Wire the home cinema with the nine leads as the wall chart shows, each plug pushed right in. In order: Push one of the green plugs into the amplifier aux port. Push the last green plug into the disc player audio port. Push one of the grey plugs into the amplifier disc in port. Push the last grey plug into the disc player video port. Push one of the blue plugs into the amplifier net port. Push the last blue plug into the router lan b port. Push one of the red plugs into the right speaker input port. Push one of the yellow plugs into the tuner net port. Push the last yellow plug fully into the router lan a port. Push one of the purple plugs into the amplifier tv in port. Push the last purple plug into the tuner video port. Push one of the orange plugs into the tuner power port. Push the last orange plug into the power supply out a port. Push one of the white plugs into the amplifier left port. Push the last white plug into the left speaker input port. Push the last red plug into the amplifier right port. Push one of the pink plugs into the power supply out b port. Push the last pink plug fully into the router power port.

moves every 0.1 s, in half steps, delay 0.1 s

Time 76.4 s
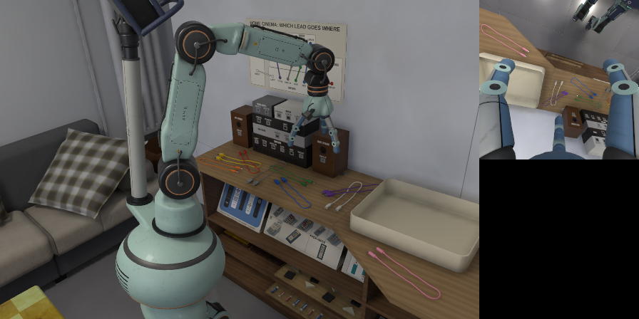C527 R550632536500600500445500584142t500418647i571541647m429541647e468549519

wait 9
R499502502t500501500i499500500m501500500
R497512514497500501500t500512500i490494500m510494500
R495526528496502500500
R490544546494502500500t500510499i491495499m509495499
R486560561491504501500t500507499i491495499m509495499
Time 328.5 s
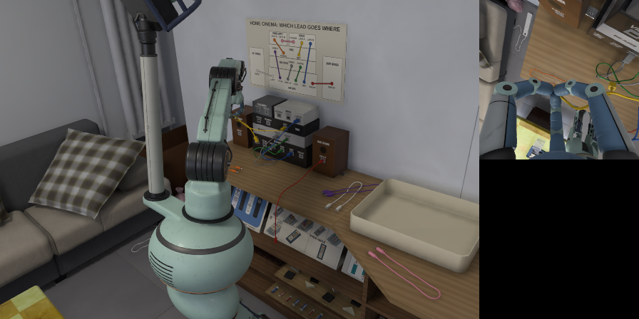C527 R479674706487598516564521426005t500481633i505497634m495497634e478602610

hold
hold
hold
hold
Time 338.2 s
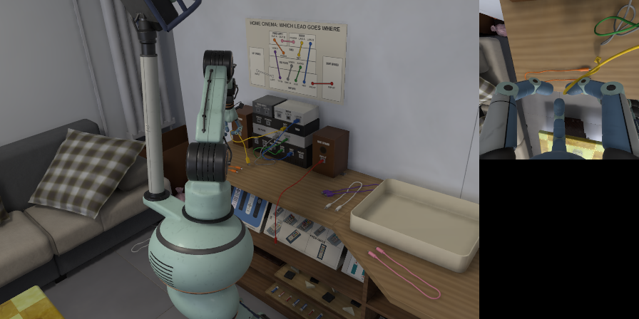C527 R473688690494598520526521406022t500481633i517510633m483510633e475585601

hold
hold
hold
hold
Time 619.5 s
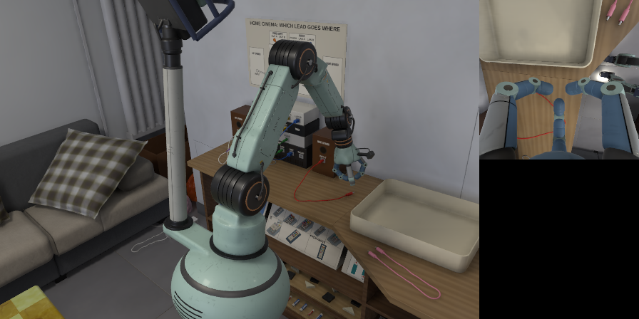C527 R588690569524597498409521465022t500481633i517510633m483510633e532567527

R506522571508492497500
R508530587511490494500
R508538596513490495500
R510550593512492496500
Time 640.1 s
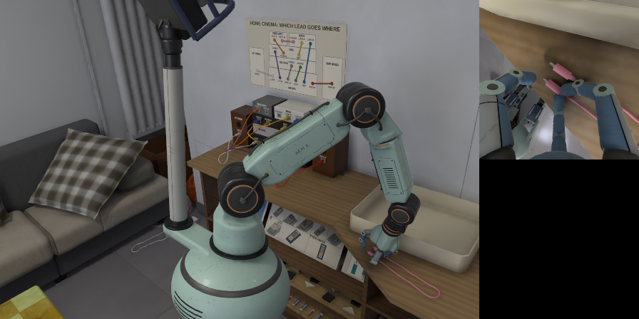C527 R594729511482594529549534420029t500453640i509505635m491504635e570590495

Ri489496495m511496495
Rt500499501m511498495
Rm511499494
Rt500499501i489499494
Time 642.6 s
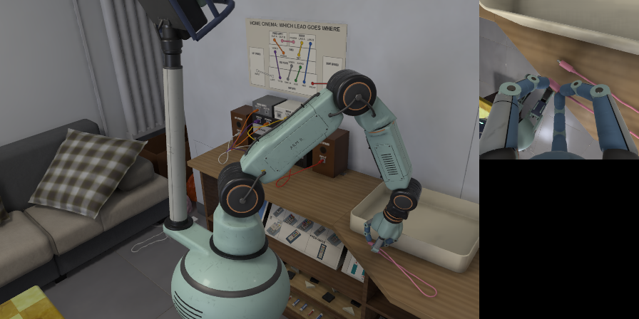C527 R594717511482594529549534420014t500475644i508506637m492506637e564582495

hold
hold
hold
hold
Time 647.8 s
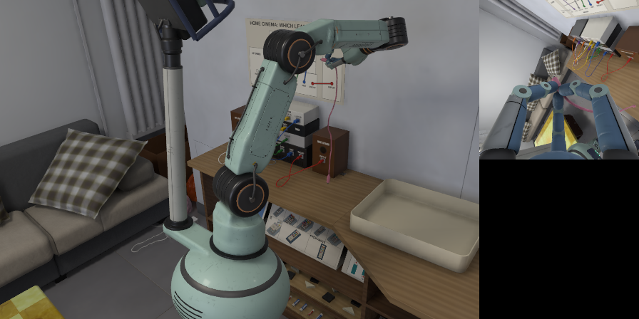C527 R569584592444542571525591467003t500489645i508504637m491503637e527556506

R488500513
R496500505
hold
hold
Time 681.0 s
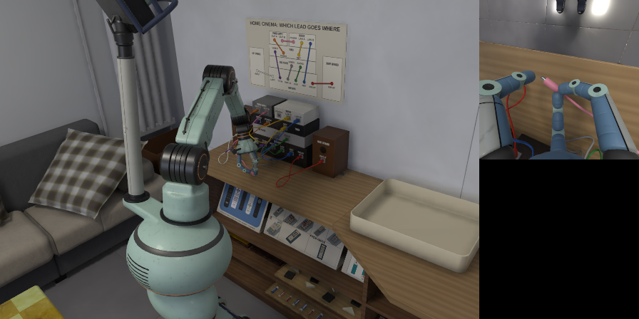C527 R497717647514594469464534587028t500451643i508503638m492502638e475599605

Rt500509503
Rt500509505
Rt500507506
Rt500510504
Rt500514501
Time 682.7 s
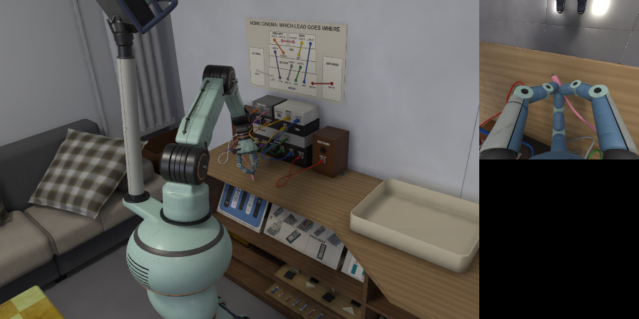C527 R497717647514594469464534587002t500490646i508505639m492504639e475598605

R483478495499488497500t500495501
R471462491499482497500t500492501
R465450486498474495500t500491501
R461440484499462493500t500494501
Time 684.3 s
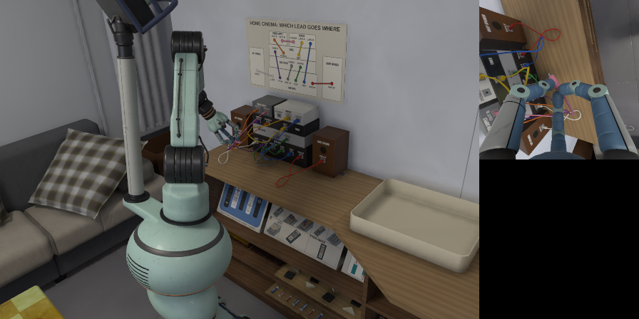C527 R480675647556582512417555507006t500483648i507504638m492502638e454563578

R507456520498454480500
R517462526496454477500
R528466533497456475500
R542476541496458472500
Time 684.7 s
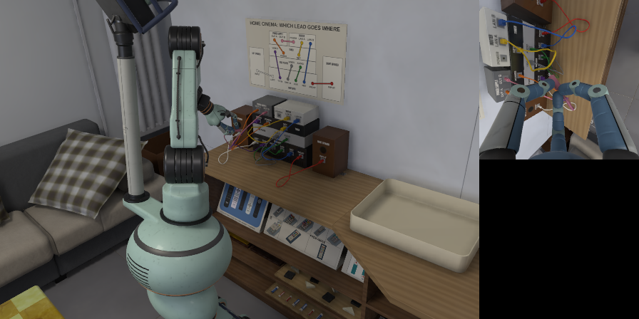C527 R481666652559574531428566478006t500483648i507504638m492502639e454558571

R556486549492460471500
R565496557492464473500
R573502560492470473500
R575508561492474473500
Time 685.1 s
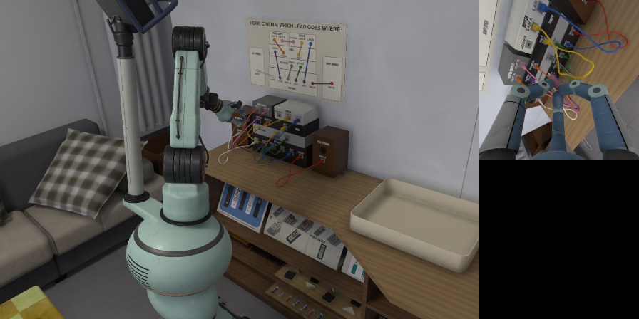C527 R495662664562563547456577454006t500483648i507504638m492502639e459561575

R572512557491476475500
R569516554493482480500
R564518550496488483500
R556522542496492488500
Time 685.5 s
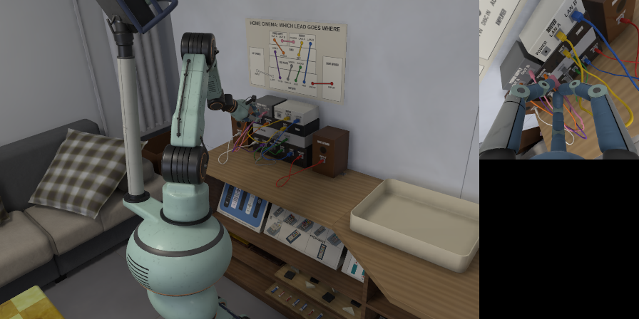C527 R508664675564556552476579444006t500483648i507504638m492502639e463566581

R548522535499496491500
R540520529500498494500
R530516523502500496500
R524512516
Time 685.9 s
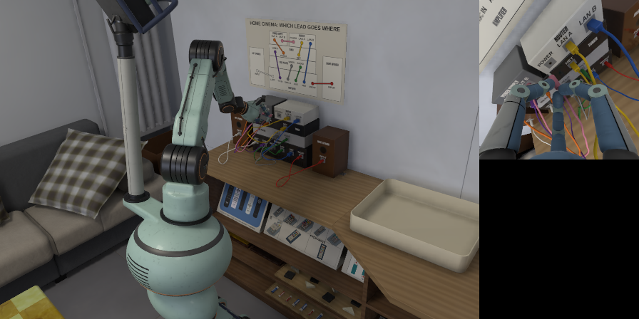C527 R519668683566553554484579441006t500483648i507504638m492502639e468574588

R517510511501500498500
R509504506
hold
hold
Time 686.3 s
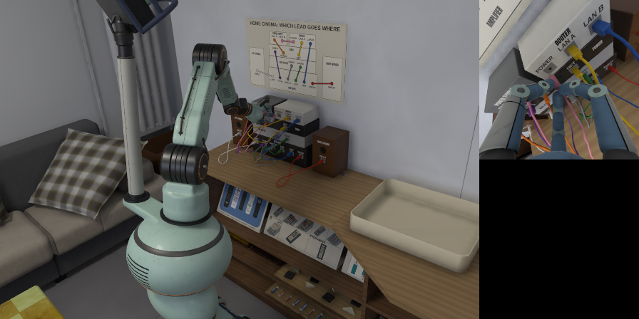C527 R523670686567552554485580442006t500483648i507504638m492502639e470577591

hold
R502500501501500507500
R506500502500500515500
R510498502500500522500
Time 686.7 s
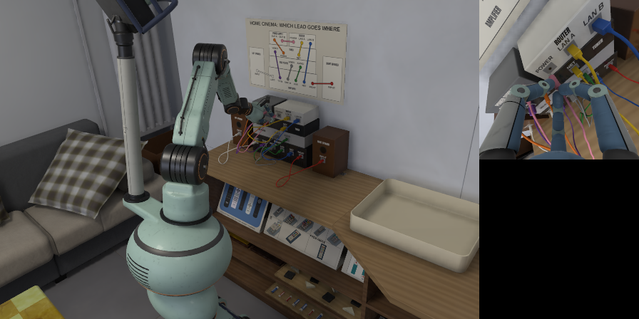C527 R523670686565554554482580442006t500483648i507504638m492502639e470577591

R512498503501500524500
R508498501502500522500
R506498502503500519500
R506498502502500516500
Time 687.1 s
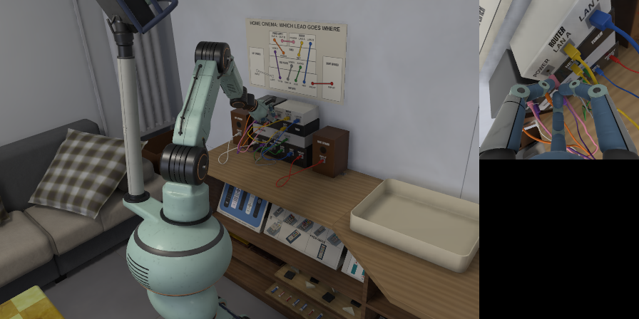C527 R525670686554564555468576443006t500483648i507504638m492502639e473575588

R504500502500498511500
hold
R500500500499500502500
hold
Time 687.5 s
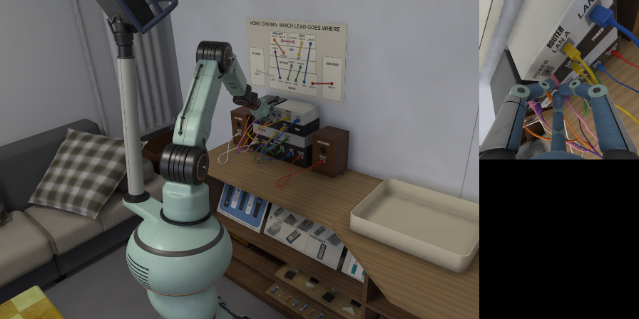C527 R525670686551566555465574443006t500483648i507504638m492502639e474574587

hold
hold
R502500501
hold
R501500503
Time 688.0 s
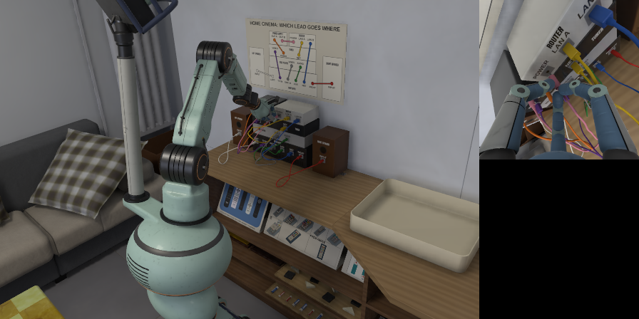C527 R525670687551566555464574443006t500483648i507504638m492502639e474574587

R503500503
R503500503
R503500503
R505500504
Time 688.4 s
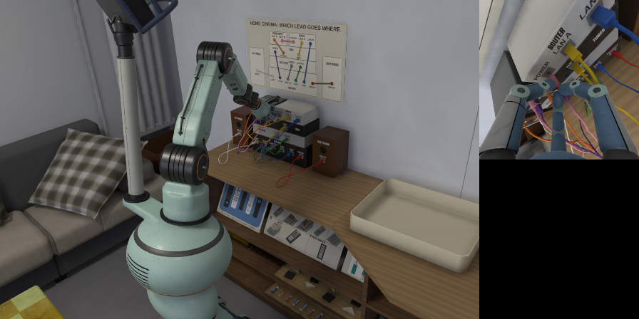C527 R526670687551566555464574443006t500483648i507504638m492502639e474575587

R505500504
R506498507t500504499
Rt500507498
R505500504t500508497
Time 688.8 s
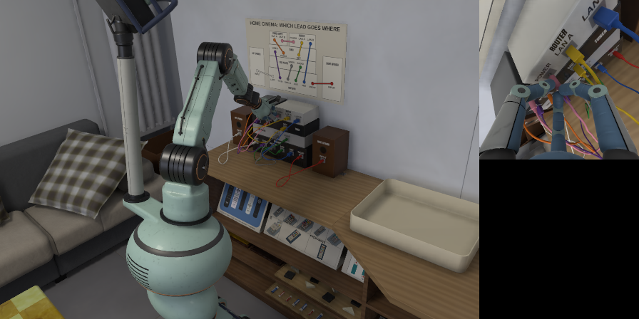C527 R526670688551567555464574443006t500485647i507505638m492503639e475575588

Rt500509496
Rm509496494
Rt500507496i492495494
hold
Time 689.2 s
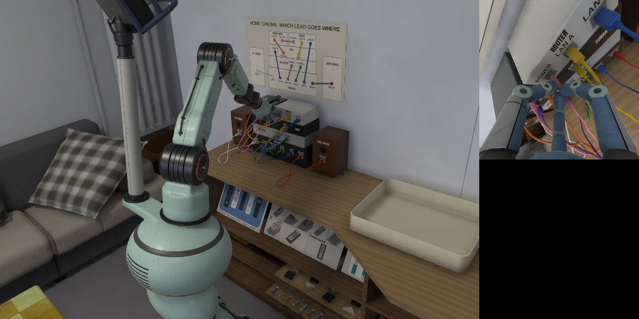C527 R527670688551566555464574443004t500488646i507506639m492505639e475576588

R505498504
R508498507
R510498508
R511498511
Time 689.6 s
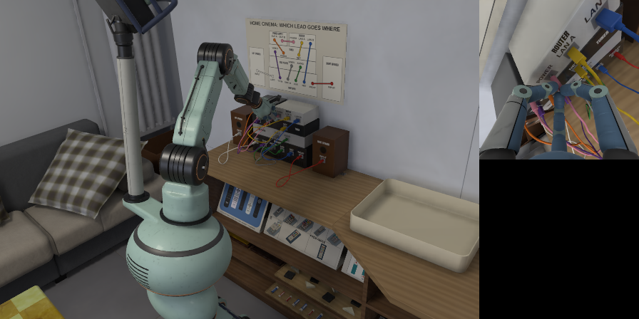C527 R527670689551567555464574443004t500490645i507507639m491505639e475576588

R511498511
R511498511
hold
R507500505t500494503
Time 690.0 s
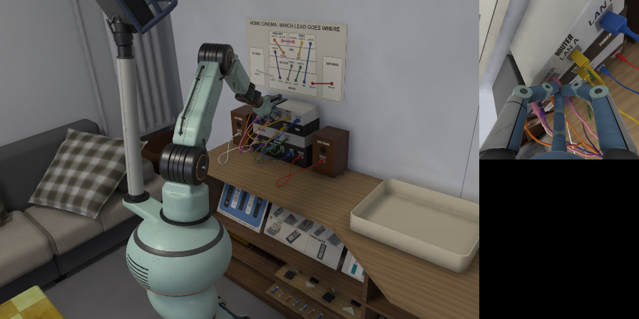C527 R528669690551567555464574443003t500491644i507508638m491505639e475577589

Rt500490505
Rt500487506
Rt500483502i491492492m512493491
Rt500489495i483487484m520489483
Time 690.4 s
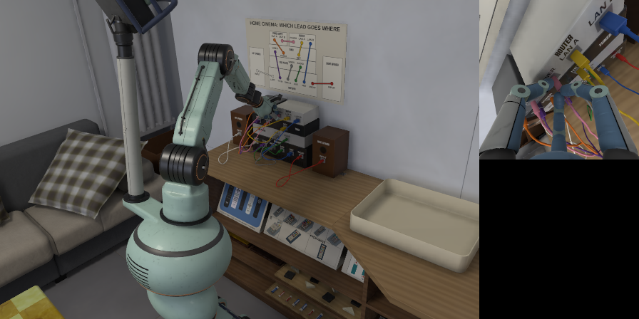C527 R528669690551567555464574443011t500480650i507507638m491505639e475577589

R505498504t500502491i476484475m526486474
R499486497t500510491i473483471m529485469
R491470490t500510494i473485471
R480452479t500504497i473488473m529489471
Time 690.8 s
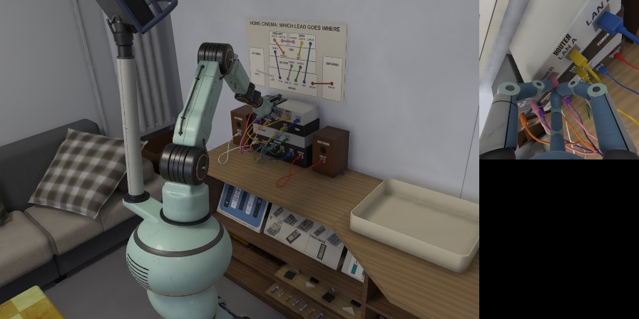C527 R527668689551567554464574443006t500483639i507499636m491497637e475575587

R470436468t500497500i474490475m528492474
R466424462t500487502i514514497m487513497
R472432469t500500494i514515500m486514500
R479434478i513513501m488513500
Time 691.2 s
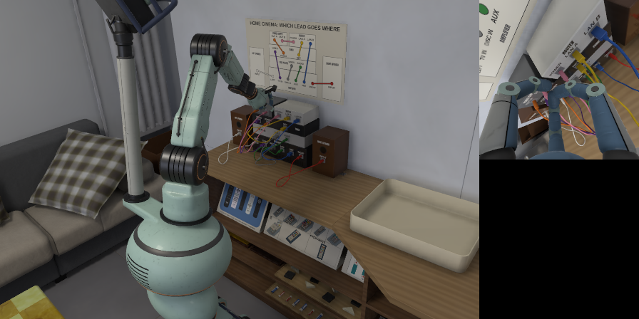C527 R522655683551566555465575444010t500476640i507501630m491498631e471567580

R480432479t500505494i506504502m496507501
R479428476i502501501
R479428476
R479430478m500501500
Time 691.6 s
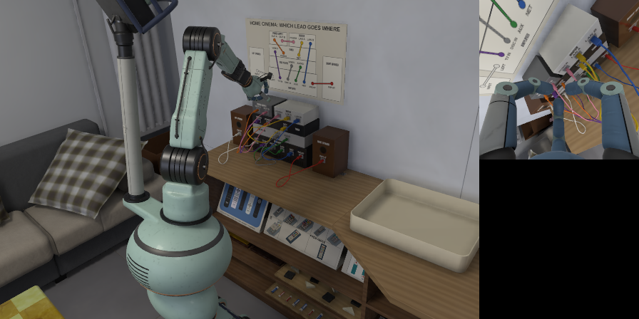C527 R517640678551566555465574443021t500481633i516509633m484509633e467560570

R480430479
R482436482
R485444483
R488454487
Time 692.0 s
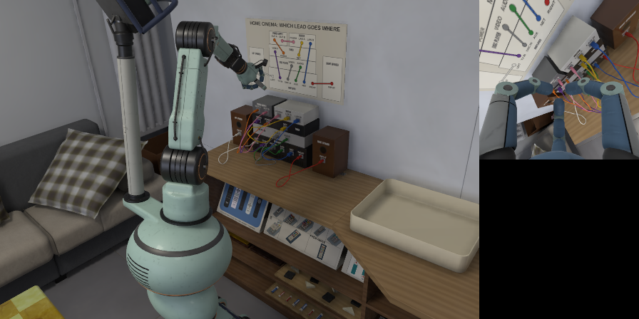C527 R513626674551566555465574443022t500481633i516509633m484509633e464554560

R490462492
R493480495
hold
hold
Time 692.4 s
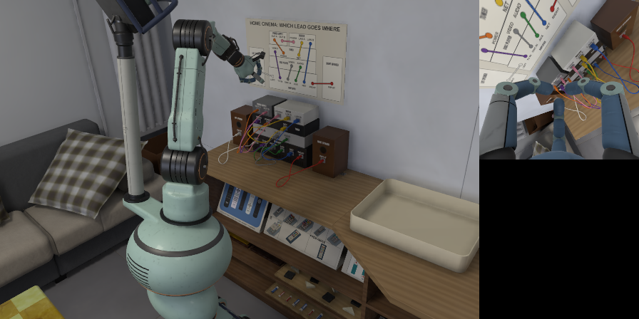C527 R511619672551566555465574443022t500481633i516509633m484509633e462552556

hold
hold
R506522507501502498500
R514546514499502497500
R517562522497504497500
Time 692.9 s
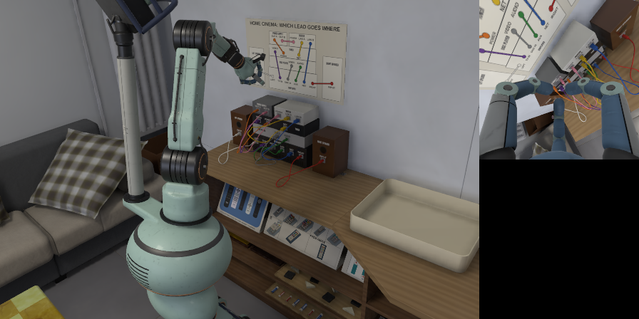C527 R512622673552566554465574443022t500481633i516509633m484509633e462553557

R516566524498504495500
R516570524498504495500
R517574522498504495500
R519576523499504493500
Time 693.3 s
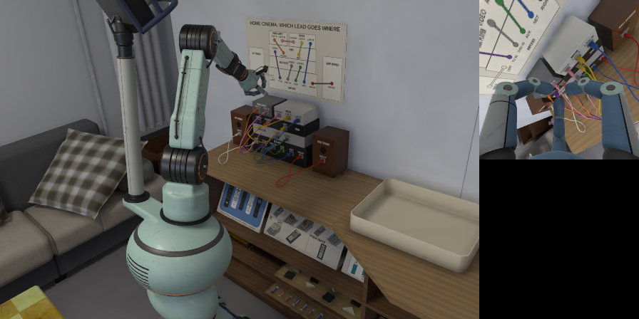C527 R516637678555566551465574443022t500481633i516509633m484509633e465558567

R519572523499504493500
R519572523498504495500
R517572522498504495500
R516566519498504495500
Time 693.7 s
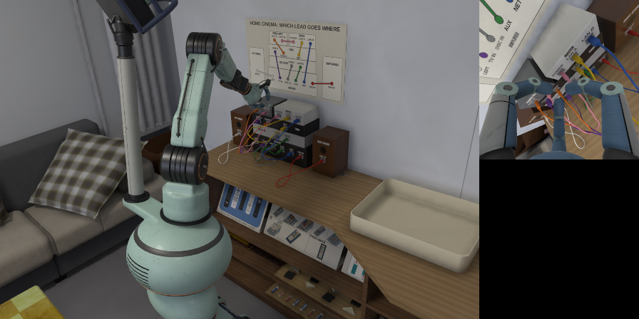C527 R520653682560564548467575442022t500481633i516509633m484509633e467565579

R514556519498504495500
R511548515
R510540513499502497500
R506522507
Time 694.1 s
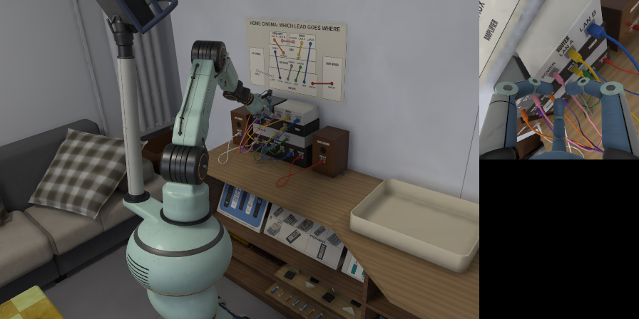C527 R523665686563563546467575442022t500481633i516509633m484509633e469574588

hold
hold
hold
hold
R507506503
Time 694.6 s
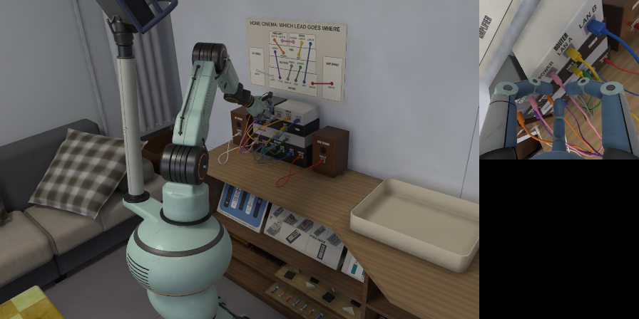C527 R524667687563563545468575442022t500481633i516509633m484509633e470576590

R512512507
R514516508
R512516507
R510514506
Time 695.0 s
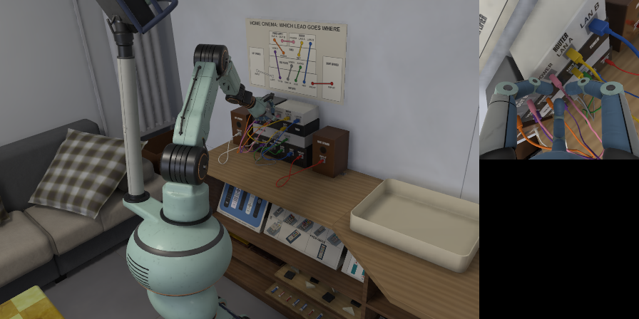C527 R526669688563563545468575442022t500481633i516509633m484509633e471578591

R507510505
R503504503
hold
hold
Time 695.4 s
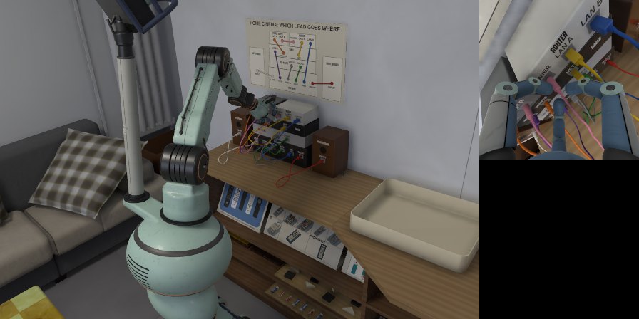C527 R528671689563563545468575442022t500481633i516509633m484509633e472580593

R500500500498500499500
hold
hold
hold
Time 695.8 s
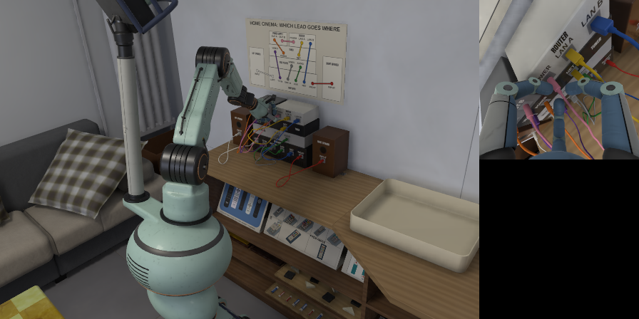C527 R528671689563563545468574441022t500481633i516509633m484509633e472580593

Ri493496502m507496502
hold
Ri493496501m507496501
Ri491495498m509495498
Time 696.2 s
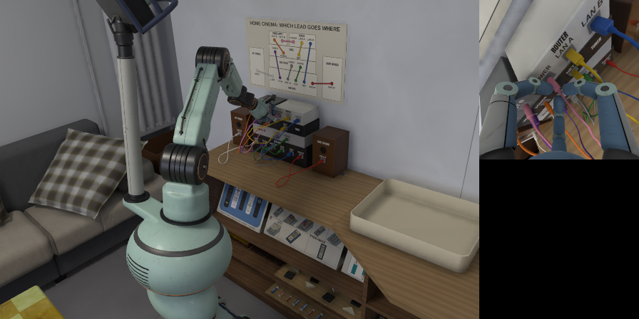C527 R528671689564563545468574441013t500481633i511506635m489506635e472580593

Ri490494496m510495496
Ri490494496m510494496
Ri489495494m511495494
hold
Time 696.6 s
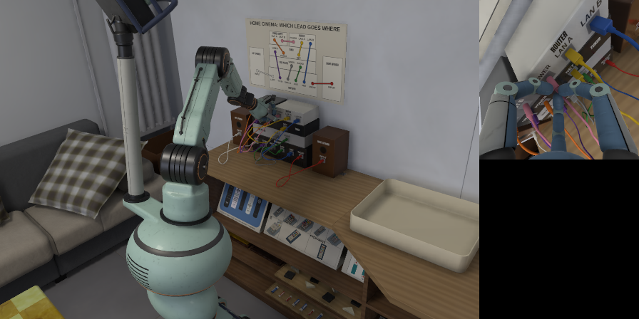C527 R527671689564563545468574441007t500481633i508502635m492503635e472580593

hold
Ri490498494
hold
hold
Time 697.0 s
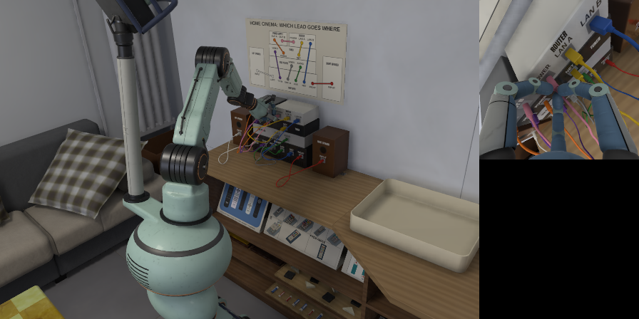C527 R527671689564563545468574441007t500481633i507502635m492502635e472580593

hold
R506500507
R510500508
R513500510
R513502512
R513502512
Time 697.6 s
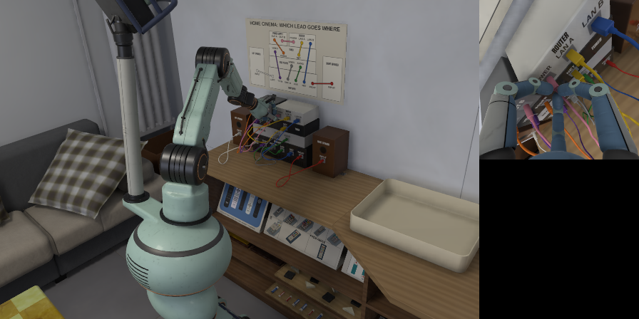C527 R528671689564563545468574441007t500481633i507502635m492502635e472580593

R513500512
Ri490496494m510495494
hold
hold
Ri510506497m489506497
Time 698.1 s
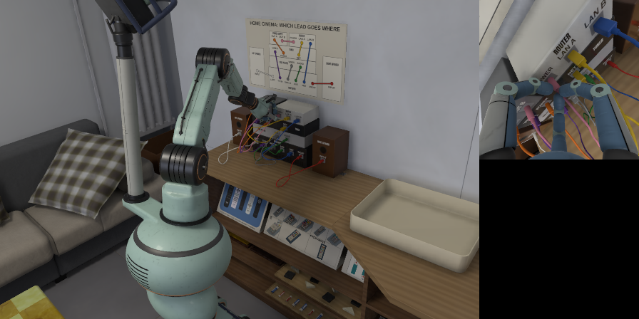C527 R528671690563563545468574441008t500481633i508504635m493504635e472581594

Ri512507497m488507497
Ri513507497m487507497
Ri505503500m495503500
Ri500500501m500500501
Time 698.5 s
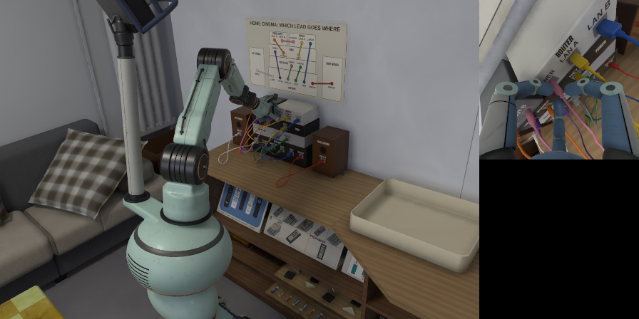C527 R530671691564563545468574441024t500482632i519511631m481511631e473581594

Rt500498501i498499502
R501502498i498499501m502499501
R497502497
R495500496t500498501
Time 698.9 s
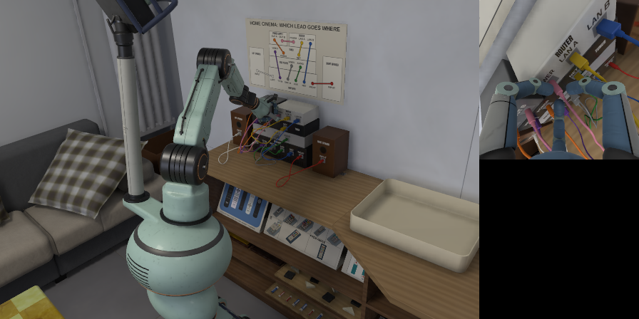C527 R529671690564563545468575441023t500481633i517510633m482510633e473581594

R494500493t500499500
Rt500501500
hold
hold
